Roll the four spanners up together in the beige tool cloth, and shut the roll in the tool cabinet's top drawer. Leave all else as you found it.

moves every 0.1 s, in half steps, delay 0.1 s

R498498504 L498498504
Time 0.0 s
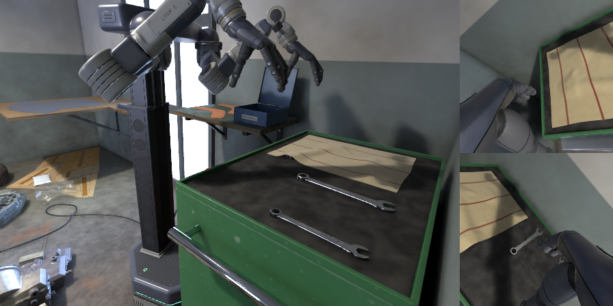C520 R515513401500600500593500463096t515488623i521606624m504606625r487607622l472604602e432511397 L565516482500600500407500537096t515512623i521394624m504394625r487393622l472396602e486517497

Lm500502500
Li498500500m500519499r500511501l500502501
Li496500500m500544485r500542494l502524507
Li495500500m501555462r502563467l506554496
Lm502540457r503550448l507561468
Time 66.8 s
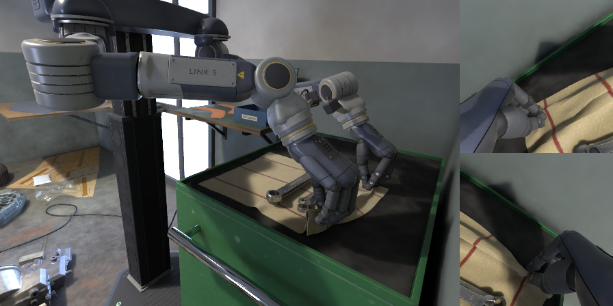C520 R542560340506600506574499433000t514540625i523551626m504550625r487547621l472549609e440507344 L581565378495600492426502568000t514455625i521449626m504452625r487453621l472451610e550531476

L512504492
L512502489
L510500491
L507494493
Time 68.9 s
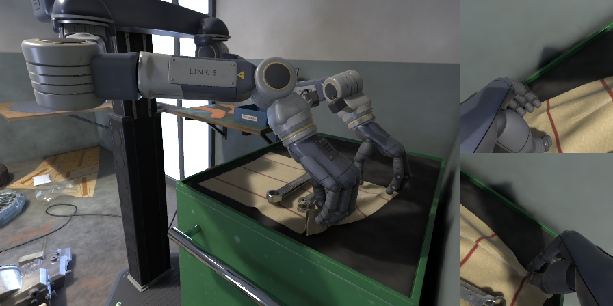C520 R542560340506600506574499433000t514540625i523551626m504550625r487547621l472549609e440507344 L583564375496600491426503567046t515484624i521423626m504423626r487422622l472420609e550529473

L499510501
Lt500498500i500502500m500501500r500504500l500504500
L497506503t500493499i500504499m500502499r500507500l500508500
L496506504t500496500i500505500m500504500r500503500l500503500
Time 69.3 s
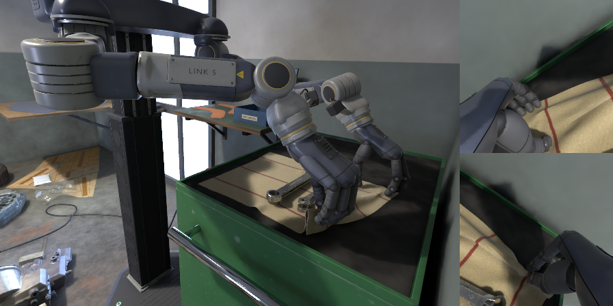C520 R542560340506600506574499433000t514540625i523551626m504550625r487547621l472549609e440507344 L583565375497600491426504567045t515484624i521424626m504423626r487424622l472422609e549530474

L495506507t500495500m500505500r500502500l500502500
L494506508i500501500m500501500r500503500l500503500
L494506508t501490499i500506499m500502499r500506500l500505500
L494504505t501483497i500510498m500504499l500505500
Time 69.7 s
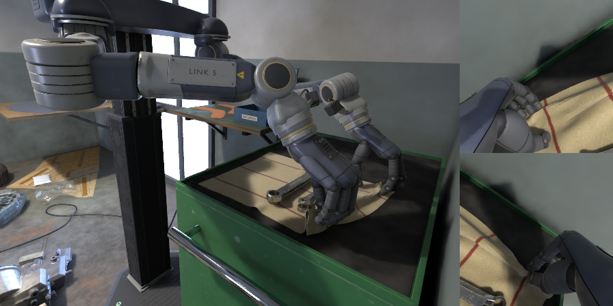C520 R542560340506600506574499433000t514540625i523551626m504550625r487547621l472549609e440507344 L582565376497600491426504567035t515478624i521428625m504427625r487429622l472427609e549531475

L494504505t501483496i500510498m500505499r500503500
L494504505t501487496i500508498m500506499r500504500l500504500
L494502505t500493498i500505499m500505500r500504500l500504500
L493500507t500496499i500504499m500504500r500504500l501504500
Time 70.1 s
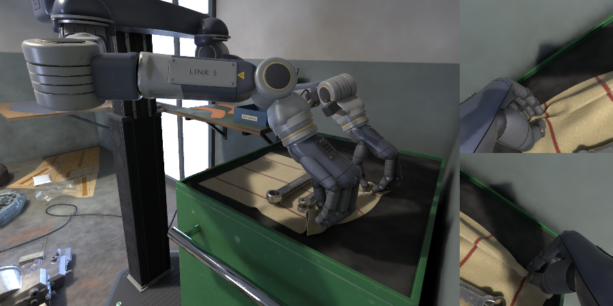C520 R542560340506600506574499433000t514540625i523551626m504550625r487547621l472549609e440507344 L581566377497600491426504567009t517460620i521440623m504433623r487434622l472432609e549532476

L493500507t500497500i500503500m500503500r500503500l501504500
L493502507t500497500i500503500m500503500r500503500
L494500505t500497500i500503500m500503500r500503500l500503500
L494500505t500497499i500503499m500503500r500503500l500503500
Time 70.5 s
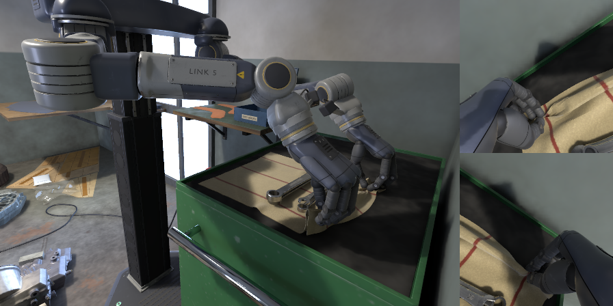C520 R542560340506600506574499433000t514540625i523551626m504550625r487547621l472549609e440507344 L580566378497600491426504567001t517456620i521444623m504438623r487439622l473437609e549532477

L494500505t500496499i500504499m500503500r500503500l500503500
L494500505r500503500l500503500
L496500504m500502500e504494502
Lt500496499i500504499m500502500r500502500l500502500
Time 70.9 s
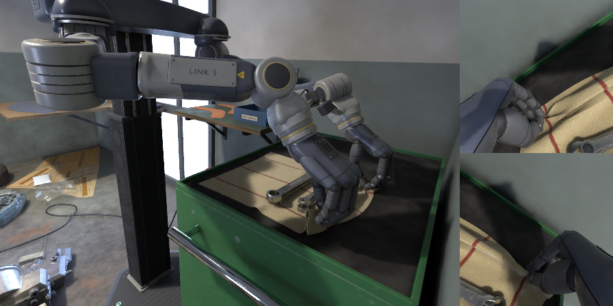C520 R542560340506600506574499433000t514540625i523551626m504550625r487547621l472549609e440507344 L579566378497600491426504567000t516454620i521445623m504441623r487443622l473441609e549533477

Lm500502500r500502500l500502500
L497498503m500502500
L496490504t501496499i499505499m500502500
L494478505501500501500t501495499r500501500l500501500
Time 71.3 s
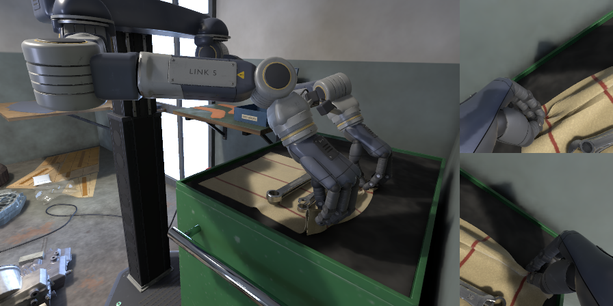C520 R542560340506600506574499433000t514540625i523551626m504550625r487547621l472549609e440507344 L579566379497600491426503567000t516454620i521446623m504443623r487445621l472443609e549532478

L494470505i499506498m500502500r500502500l500502500
L494472505501500501500t501494498i500507498m500502500
L496482504t501494498i500508498m500502500r500502500l500502500
Lt500507504i500500501m500500502r500503500l500504500
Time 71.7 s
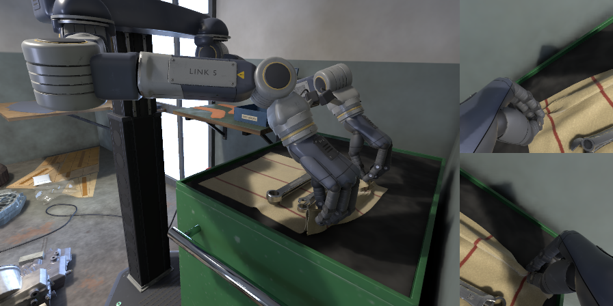C520 R542560340506600506574499433000t514540625i523551626m504550625r487547621l472549609e440507344 L578560380496600492426502567000t515454621i521445624m504445623r487447622l472445609e550530478

Lt500505504i500503501m500502502r500505500l500505500
Lt500503502i500504500m500503501r500501500l500501500
Lt500498501i500504500m500504500
Lt500502501i500499501m500499501r500495501l500495500
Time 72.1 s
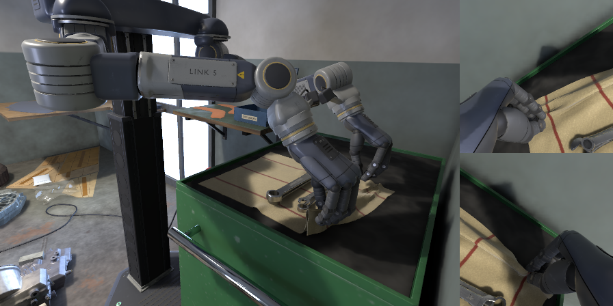C520 R542560340506600506574499433000t514540625i523551626m504550625r487547621l472549609e440507344 L578560380495600492426502567000t515459624i521447626m504448625r487450622l472448609e550530477

L500500500t500513501i500488501m500486501r499485501l499487501
L501500499t500524500i501477500m500478500r500474501l499478501
L503500497t500523499i500478499m500477500r501481499l501477500
L501502499i499485498m500486499r501490499
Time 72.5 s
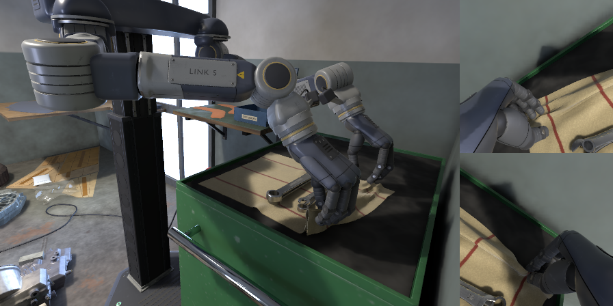C520 R542560340506600506574499433000t514540625i523551626m504550625r487547621l472549609e440507344 L578560379495600492426502567028t515475625i522432627m504432626r487430623l471430611e550530477

L501502499i499494499r500494499l501493499
L501500499
L500500497r500497500
L500500497
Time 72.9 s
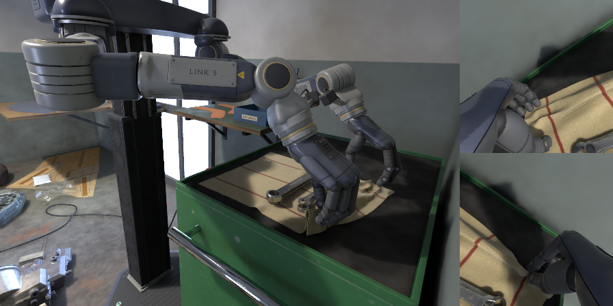C520 R542560340506600506574499433000t514540625i523551626m504550625r487547621l472549609e440507344 L579561378495600492426502567048t515485624i521422625m504422625r487421622l472419610e550530477

L501500499
L503500500
L501500499
L501500499
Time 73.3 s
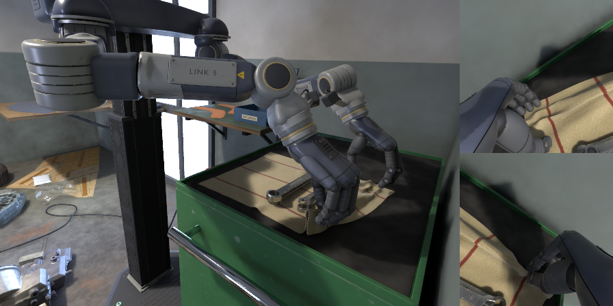C520 R542560340506600506574499433000t514540625i523551626m504550625r487547621l472549609e440507344 L580561378495600492426502567048t515485624i521422625m504422625r488421622l472419610e550530476

L501500499
L501502499
L501502499
L501500499
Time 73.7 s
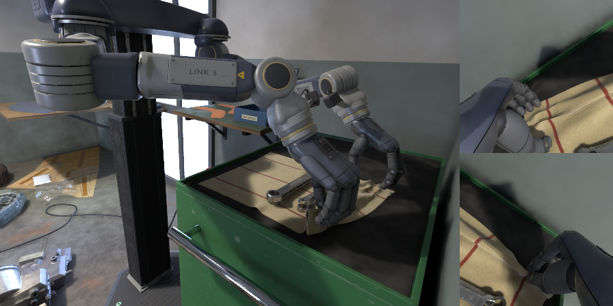C520 R542560340506600506574499433000t514540625i523551626m504550625r487547621l472549609e440507344 L581562377495600492426502567048t515485624i521422625m504422625r488421622l472419610e550529475

L501500499
L500504500
L499512501
L499516501
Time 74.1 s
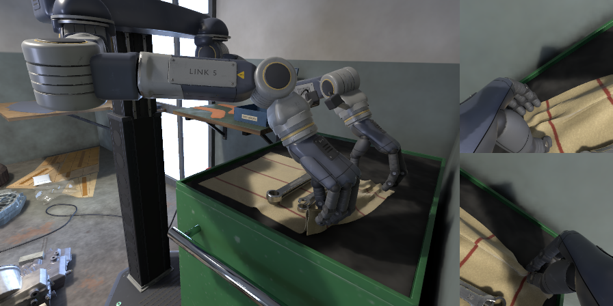C520 R542560340506600506574499433000t514540625i523551626m504550625r487547621l472549609e440507344 L581563377495600492426502567048t515485624i521422625m504422625r488421622l472419610e550529475

L499516501
L496510501
hold
hold
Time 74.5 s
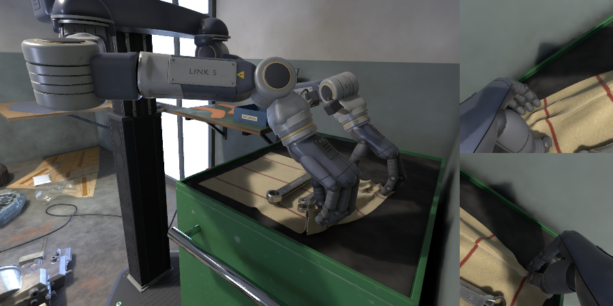C520 R542560340506600506574499433000t514540625i523551626m504550625r487547621l472549609e440507344 L581565377496600492426502567048t514485624i521422625m504422625r488421622l472419610e549531475

Lt501500500
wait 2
L497504503t501499500i500501500r500505500l500504500
L496504504t501491499i500505499m500502500r500506500l500506500
L493504507t502481497i500510498m500505499
L493504507t502474495i500513498m500507499r500503500
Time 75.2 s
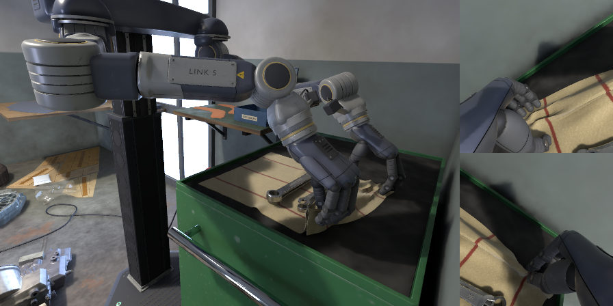C520 R542560340506600506574499433000t514540625i523551626m504550625r487547621l472549609e440507344 L581565377496600492426502567042t515481624i521425625m504423625r488426622l472424610e549531475

L494502505t502478494i500512498m500508499r500504500l500503500
L494502505t501486496i500509499m500508500r500506500l500505500
L494502505t501492498i500508499m500508500r500507500l500507500
L494500505500500500500t498518506i500494503m500501502r500502500l500502500
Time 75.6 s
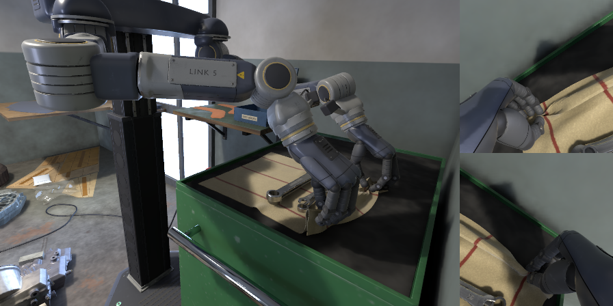C520 R542560340506600506574499433000t514540625i523551626m504550625r487547621l472549609e440507344 L580566378496600492426502567004t517455618i521439623m504433624r488431622l472429610e549532476

Lt498510505i500496502m500498501r500504500l500505500
Lt498516505i500493502m500498502r500502500l500502500
L499498501500500500500m500498501r500498500l501498500
Lt500504501i500501500m500500501r500501500l501501500
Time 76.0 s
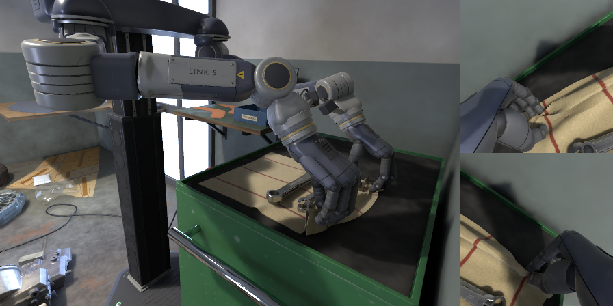C520 R542560340506600506574499433000t514540625i523551626m504550625r487547621l472549609e440507344 L579565378496600492426503567019t515468624i521435625m504434625r488435622l472433610e549532476

L497502503499500499500t500498500i500502500m500499500r500504500l500504500
L497504506497500497500t501490498i500505499m500502500
L497504506t502482495i500508498m500504499
L496504504t502477491i500512496m500506498
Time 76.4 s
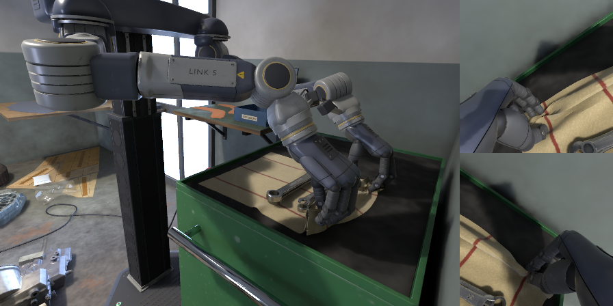C520 R542560340506600506574499433000t514540625i523551626m504550625r487547621l472549609e440507344 L579565378497600491426504567014t516465623i521438625m504434625r488438622l472436610e549533477

Lm500506498r500502500l500502499
L496502504t501489495i499507497
L494500505
Lt501489496i499509498m500503500r500501500l500501500
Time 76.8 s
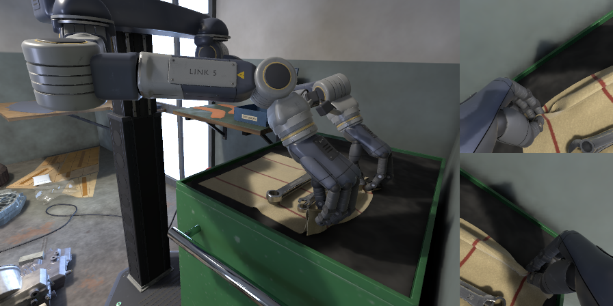C520 R542560340506600506574499433000t514540625i523551626m504550625r487547621l472549609e440507344 L579566379497600491426504567000t516454620i521441624m504439623r488440622l472438609e549533478

L496500504l500502500
L496500504t502489495i500510497r500501500
Lt502487494i500511496m500505499r500502500l501503500
Lt502486494r500502500
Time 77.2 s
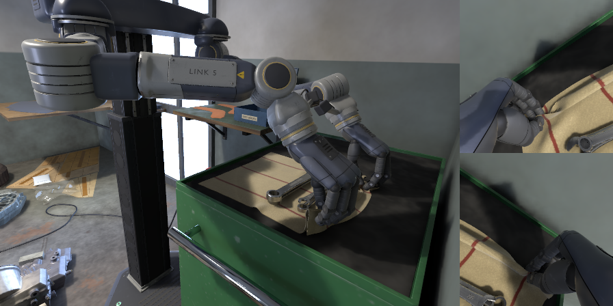C520 R542560340506600506574499433000t514540625i523551626m504550625r487547621l472549609e440507344 L578566379498600491426504567000t516455621i521441624m504440624r488442622l472440609e548534478

hold
Li499511496r500501500
Lr500501500
Li499512496
hold
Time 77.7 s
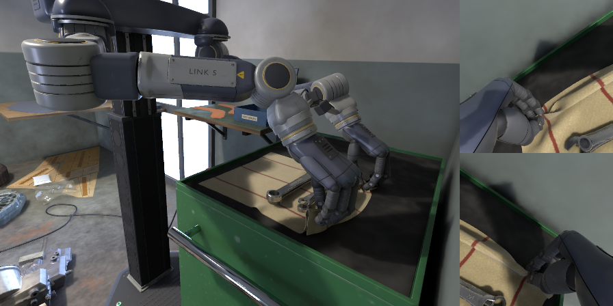C520 R542560340506600506574499433000t514540625i523551626m504550625r487547621l472549609e440507344 L578566379497600491426504567000t516454621i520441625m504441624r488444621l473442609e548534478

Lt502486494m500504499l500501500
Lr500501500
L500498503t502486494
L498494504t501487494
L498486504501500501500l500501500
L498480504t501488495r500501500
L496478504501500501500
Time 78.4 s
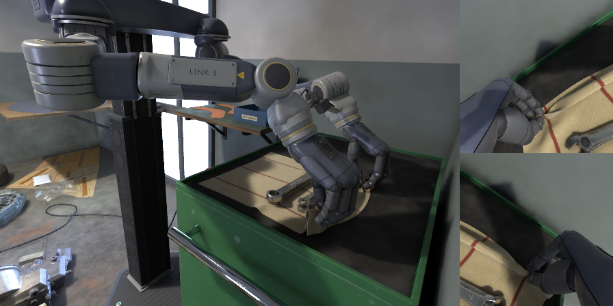C520 R542560340506600506574499433000t514540625i523551626m504550625r487547621l472549609e440507344 L578564380497600491426504567000t516454621i520441625m504442624r488445621l473443609e549533478

L493480504500500503500i500511496
L494486503m501503499
L499492501501500501500
hold
